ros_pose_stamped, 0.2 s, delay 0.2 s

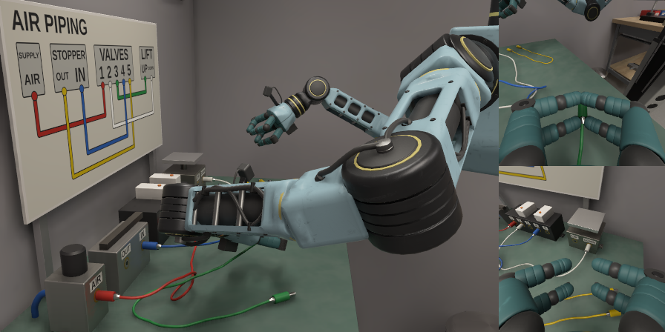R 624 13 153, 48 66 -57, 81 -59 0, 22, tips 19 -19 109, 19 19 109, -19 19 109, -19 -19 109. L 316 310 79, 0 -92 -40, -100 0 0, 0, tips 19 4 110, 19 -6 110, -19 -8 110, -19 11 110. Base. Camera -128 888 380, 63 -73 -25, -76 -65 0
right_pose: {position: {x: 0.6239, y: 0.0126, z: 0.1528}, orientation: {x: -0.790, y: -0.403, z: -0.412, w: 0.208}}
right_gripper: {position: 0.0220}
right_thumb: {thumb_x: 0.0186, thumb_y: -0.0190, thumb_z: 0.1089}
right_index: {index_x: 0.0186, index_y: 0.0192, index_z: 0.1093}
right_middle: {middle_x: -0.0186, middle_y: 0.0195, middle_z: 0.1086}
right_ring: {ring_x: -0.0186, ring_y: -0.0186, ring_z: 0.1090}
left_pose: {position: {x: 0.3161, y: 0.3103, z: 0.0789}, orientation: {x: 0.593, y: -0.590, z: 0.387, w: 0.386}}
left_gripper: {position: 0.0000}
left_thumb: {thumb_x: 0.0186, thumb_y: 0.0036, thumb_z: 0.1097}
left_index: {index_x: 0.0186, index_y: -0.0062, index_z: 0.1104}
left_middle: {middle_x: -0.0186, middle_y: -0.0085, middle_z: 0.1097}
left_ring: {ring_x: -0.0186, ring_y: 0.0108, ring_z: 0.1100}
base: {forward: 0.0000, left: 0.0000, turn_left: 0.000}

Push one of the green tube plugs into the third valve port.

right_pose: {position: {x: 0.6239, y: 0.0126, z: 0.1529}, orientation: {x: -0.790, y: -0.403, z: -0.412, w: 0.208}}
right_gripper: {position: 0.0216}
right_thumb: {thumb_x: 0.0186, thumb_y: -0.0191, thumb_z: 0.1090}
right_index: {index_x: 0.0186, index_y: 0.0192, index_z: 0.1092}
right_middle: {middle_x: -0.0186, middle_y: 0.0195, middle_z: 0.1085}
right_ring: {ring_x: -0.0186, ring_y: -0.0192, ring_z: 0.1091}
left_pose: {position: {x: 0.3771, y: 0.2532, z: 0.1033}, orientation: {x: 0.726, y: -0.398, z: 0.491, w: 0.271}}
left_thumb: {thumb_x: 0.0186, thumb_y: -0.0057, thumb_z: 0.1022}
left_index: {index_x: 0.0186, index_y: 0.0084, index_z: 0.0979}
left_middle: {middle_x: -0.0186, middle_y: 0.0055, middle_z: 0.0984}
left_ring: {ring_x: -0.0186, ring_y: -0.0039, ring_z: 0.0986}
base: {forward: 0.0002, left: 0.0001, turn_left: 0.000}
